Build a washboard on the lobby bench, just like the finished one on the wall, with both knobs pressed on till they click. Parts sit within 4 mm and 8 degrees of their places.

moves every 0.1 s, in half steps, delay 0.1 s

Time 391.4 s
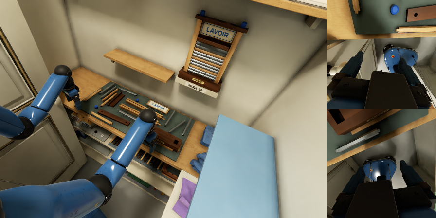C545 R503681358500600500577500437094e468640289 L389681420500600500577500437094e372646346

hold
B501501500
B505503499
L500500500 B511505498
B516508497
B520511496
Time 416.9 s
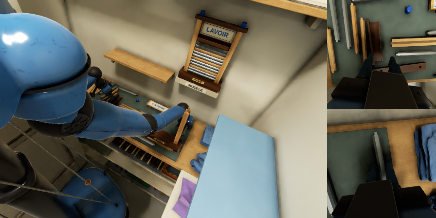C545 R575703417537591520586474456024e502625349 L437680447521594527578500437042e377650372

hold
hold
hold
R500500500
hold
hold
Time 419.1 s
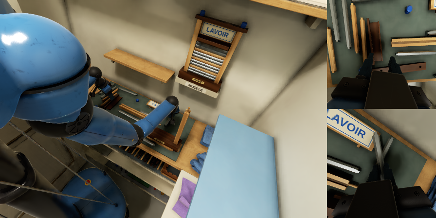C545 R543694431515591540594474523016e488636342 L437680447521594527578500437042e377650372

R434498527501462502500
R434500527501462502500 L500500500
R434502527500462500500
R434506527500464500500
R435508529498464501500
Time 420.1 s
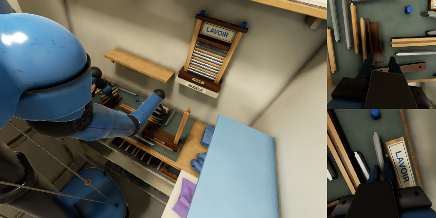C545 R507698447485591539554475580016e483632353 L437680447521594527578500437042e377650372

R479526508500488500500
R490516504500494500500
R498504501
hold
hold
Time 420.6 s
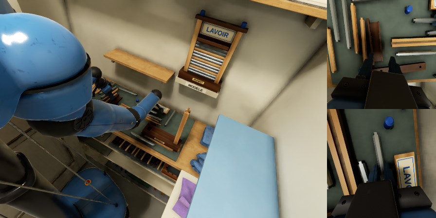C545 R501703450480591537543475586016e483628358 L437680447521594527578500437042e377650372

R500500500500500500515
R500500500500500500508
hold
hold
hold
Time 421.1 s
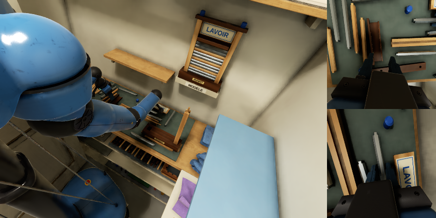C545 R501703450480591537544475586024e483627358 L437680447521594527578500437042e377650372

hold
R509472487500502500500
R516450476501506502500
R521462477499520503505
R527486483499532506500
R529496486497536507500
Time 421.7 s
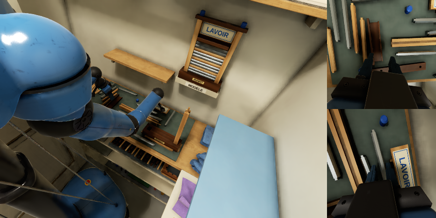C545 R505696446483591539553475581025e482632352 L437680447521594527578500437042e377650372

R529500486497536507496
R529498486499538506500
R530498484499538506500
R531496481497538507507
R529494479497536507500
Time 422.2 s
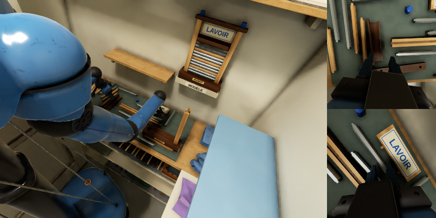C545 R513695442492591541580481557025e482635347 L437681447521594527578500437042e377650372

R528496477497536507500
R531498478497538507500
R531498478499538506500
R530498476499536506500
R529498475497536507500
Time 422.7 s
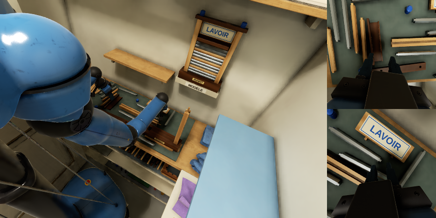C545 R522695436501591541596488525026e482638342 L437680447521594527578500437042e377650372

R530498476497536507500
R529500475498538508500
R531502474499538506500
R531504474499536506500
R530504472497536507500
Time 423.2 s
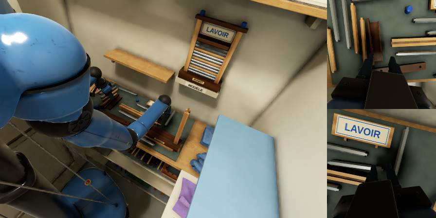C545 R530695428509592537599494490026e482639339 L437680447521594527578500437042e377650372

R529506470497536507500
R529508470497536507500
R525508475499532506500
R519506481498524504500
R510504489498514501500
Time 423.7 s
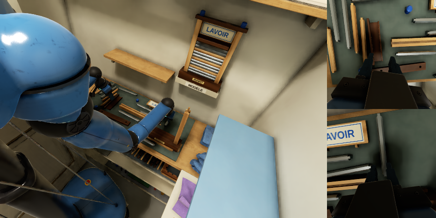C545 R538697421515594532591500458026e483640337 L437680447521594527578500437042e377650372

R502500496
R499500498500500500500
hold
R501502502
R503514505
R504528510
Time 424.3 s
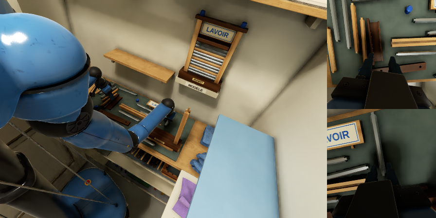C545 R539697420515594531589500455026e484640337 L437680447521594527578500437042e377650372

R505532511500502500500
R505528511
R503516505
hold
R500498500
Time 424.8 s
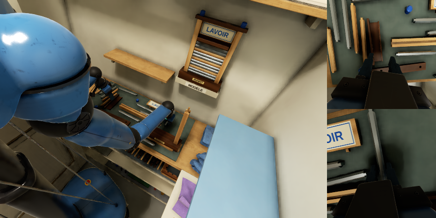C545 R540704423516594530589500454026e485638340 L437680447521594527578500437042e377650372

R500500500500500500474
R500500500
hold
hold
hold
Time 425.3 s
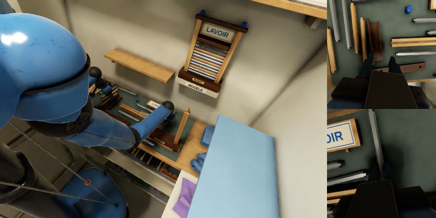C545 R540704423516594531589500454017e485638340 L437680447521594527578500437042e377650372

hold
hold
hold
R488476507500492500500
R472452515502484499500
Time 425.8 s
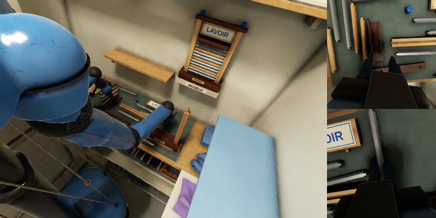C545 R540704423516594531589500454016e485638340 L437680447521594527578500437042e377650372

R452450525502476499500
R433462533500468500500
R425472535500464500500
R422482534502462499500
R421490533501462502500
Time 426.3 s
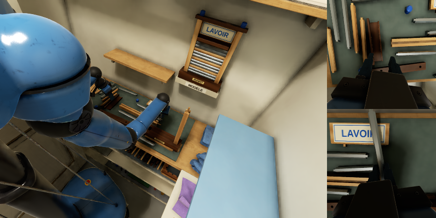C545 R526693430508594534598499478016e481639340 L437680447521594527578500437042e377650372

R423494532501464502500
R424498533501464502500
R424502533498464501500
R427502534498464501500
R429504533501464502500
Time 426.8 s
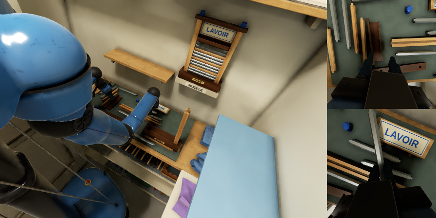C545 R504693439495594534599500514016e477638345 L437680447521594527578500437042e377650372

R430508532501464502500
R435512531501462502500
R439516531501462502500
R445518530500464500500
R453522527499466498500
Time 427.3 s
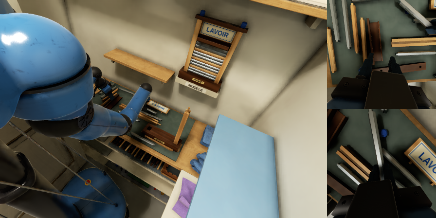C545 R485696449482594530588501548016e474633354 L437680447521594527578500437042e377650372

R463526523502468499500
R475528516502478499500
R488528507502488499500
R496518500
hold
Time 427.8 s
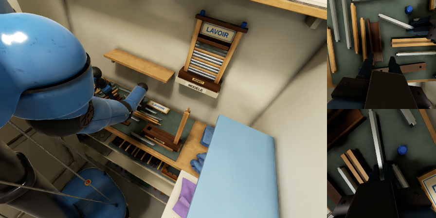C545 R476703454476594525573500568016e473624365 L437681447521594527578500437042e377650372

hold
hold
R500500500500500500514
R500500500500500500510
hold
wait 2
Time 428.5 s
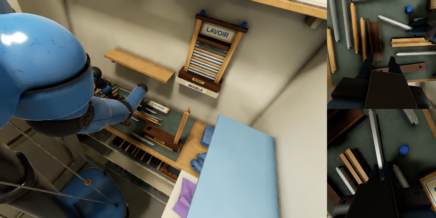C545 R476704454476594526573500568016e473624365 L437680447521594527578500437042e377650372

hold
hold
hold
R506472491
R515446479498504501500
R522452456496518500500
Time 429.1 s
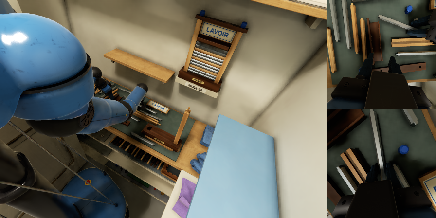C545 R477702453476594526573500568026e473626363 L437681447521594527578500437042e377650372

R525468435494530501500
R524476426492536503500
R524480426492538503500
R527486426490538504500
R527490426490536504500
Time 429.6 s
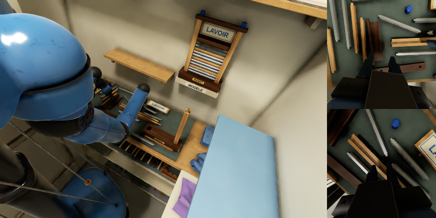C545 R483692437482595526589504546026e472639345 L437680447521594527578500437042e377650372

R529490425491536501500
R529492423491536501500
R529492423492538503500
R529494423492538503500
R531496422490536504500
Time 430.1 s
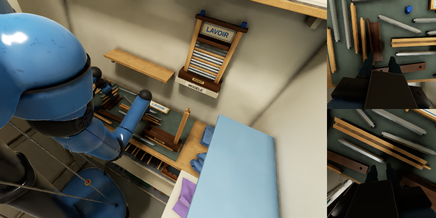C545 R491689416489596524599508512026e469646328 L437680447521594527578500437042e377650372

R531496422490536504500
R534496422491538501500
R534498419491536501500
R534498419492536503500
R536498418492536503500
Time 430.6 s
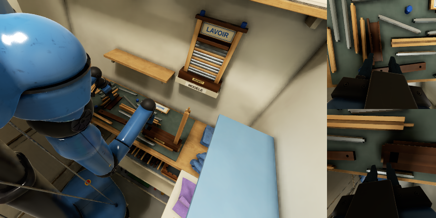C545 R500688394494598520597510477026e466649314 L437680447521594527578500437042e377650372

R537498416491536501500
R537498416491536501500
R537500416491536501500
R536500414491538501500
R537500413491538501500
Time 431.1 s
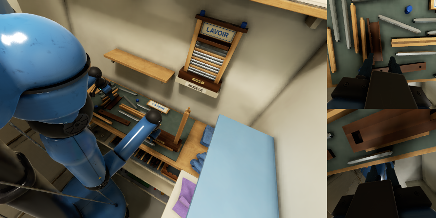C545 R510687371498599514582510444026e460650304 L437680447521594527578500437042e377650372

R539500412492536503500
R539500412492536503500
R539502412491536501500
R540502409491536501500
R540504409491536501500
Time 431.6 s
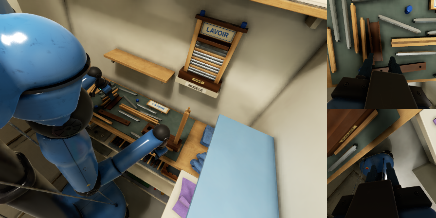C545 R520687346500600508557506418026e455650300 L437680447521594527578500437042e377650372

R538504410491536501500
R536504411493536500500
R532504423494532501500
R526504439494524501500
R515502464496514500500
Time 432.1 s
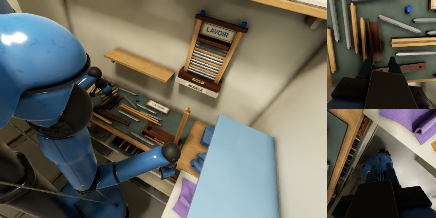C545 R529688322500600502527502404026e455650301 L437680447521594527578500437042e377650372

hold
hold
hold
hold
L500498500
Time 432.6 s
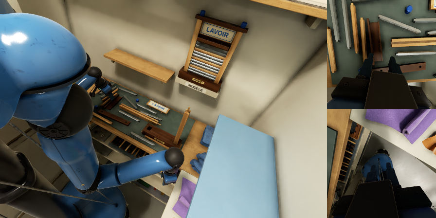C545 R531688318500600500520500402026e456650302 L437680447521594527578500437042e377650372

R500490500e500490500 L500488500e500490500
R500474500e497474499 L500474500e500474500
R500462500e500462500 L500462500e500462500
R500460500e500458500 L500462500e500458500
R500468500e497466499 L500468500e499466498
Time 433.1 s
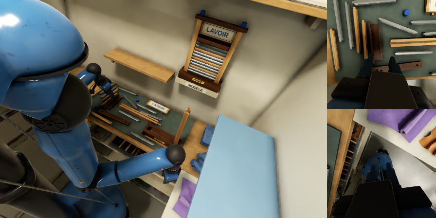C545 R531682318500600500521500402026e456645302 L437674447521594527578500437042e377645372

R500484500e497482499 L499484498e499482498
hold
R500500500
hold
hold
R500506500 L511506498499510506500
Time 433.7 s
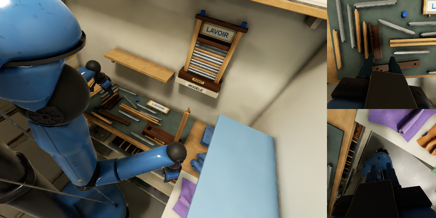C545 R531679318500600500521500402026e456641302 L437671447521594527578500437042e377640372

R500512500 L521512496497520514500
R500510500 L529516494496526517500
L532520494496530519500
L533522493494532520500
L532520491494532520500
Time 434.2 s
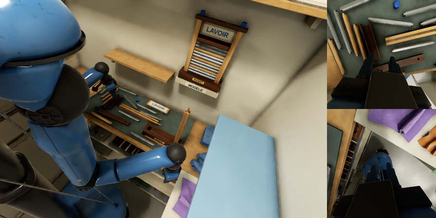C545 R531681318500600500521500402026e456641302 L444676445513597520562508422042e382641378

L531518493496532519500
L531520493496530519500
L531520493496530519500
L532518494496532519500
L532518494495532522500
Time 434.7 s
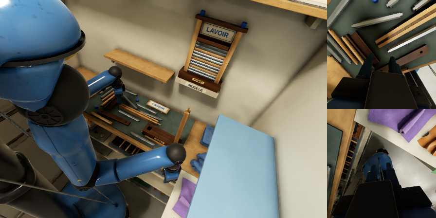C545 R531681318500600500521500402026e455641302 L453681443499599514533513407042e392639385

L533518493494532520500
L532518494496532519500
L532520494496530519500
L532518494496530519500
L533518496496532519500
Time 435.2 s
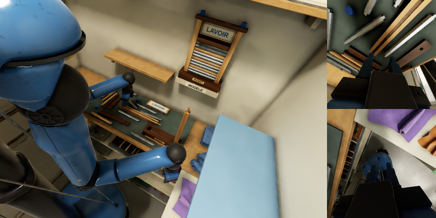C545 R531681318500600500521500402026e455641302 L462687442482598512501512401042e404636391

L533518496496532519500
L533518496496532519500
L531518497496532519500
L531516497496530519500
L528514496496526517500
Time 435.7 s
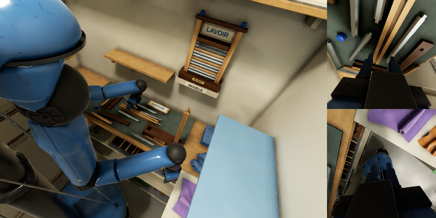C545 R531681318500600500521500402026e455640302 L471692441467593516468505405042e418630395

L521510496497520514500
L511506498497512507500
hold
hold
hold
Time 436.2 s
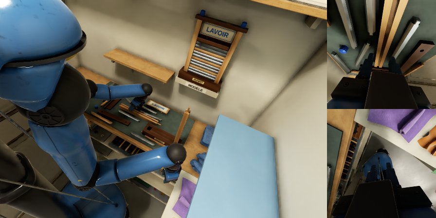C545 R532681318500600500521500402026e455641302 L475694440462591518456499410042e426626397

hold
L492520505
L482540509
L480542510
L484536508502500499500
